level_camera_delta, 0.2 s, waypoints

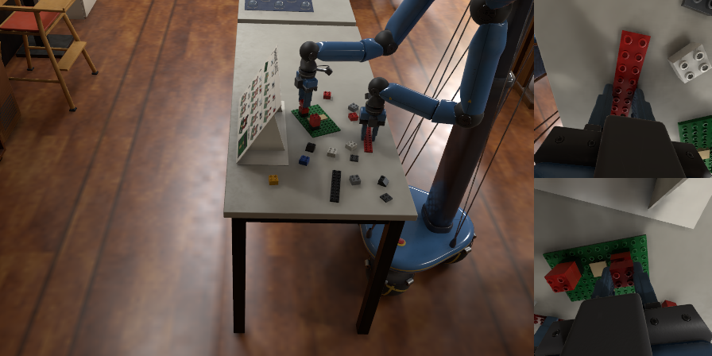R 192 1131 1700, 0 100 0, -41 0 91, 30. L 438 1188 1554, 0 100 0, -99 0 11, 31. Base. Camera 1203, 2 67 74, 100 -4 0

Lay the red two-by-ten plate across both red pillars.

R499503498500500500470 L500500500500501500469 B500500500
